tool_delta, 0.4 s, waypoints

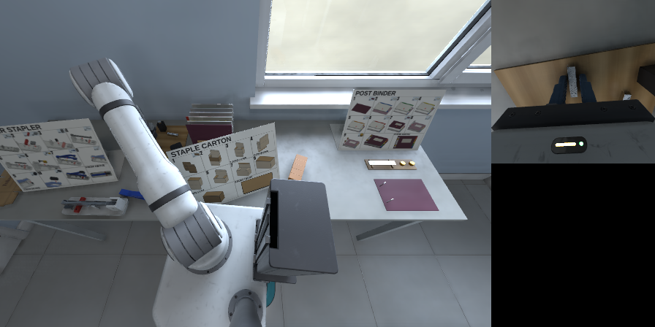R -477 768 587, 0 100 0, 8 0 100, 22. Base. Head -85 58. Camera 793, 0 85 53, 100 0 0

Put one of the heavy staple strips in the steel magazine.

R500500500500500500492 E504501
